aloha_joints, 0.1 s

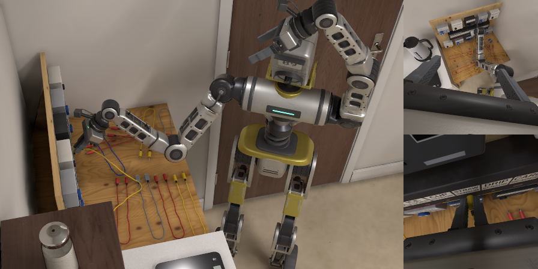R joints 26 25 66 100 -7 -94 -14, 279 -703 157, 31 -55 -78, -87 -48 0, 12. L joints 155 0 -85 36 -22 93 -25, 272 -101 735, 4 -75 -66, -99 6 -12, 110. Torso joints 472. Base. Camera 1517 1 1646, -69 -14 -71, -24 97 5
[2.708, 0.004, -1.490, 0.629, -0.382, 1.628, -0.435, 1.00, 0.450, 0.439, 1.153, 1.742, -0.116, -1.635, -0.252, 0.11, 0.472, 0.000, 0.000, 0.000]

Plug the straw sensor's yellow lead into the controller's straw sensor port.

[2.706, -0.011, -1.491, 0.608, -0.383, 1.634, -0.440, 1.00, 0.457, 0.453, 1.150, 1.701, -0.113, -1.593, -0.249, 0.00, 0.472, 0.000, 0.000, 0.000]
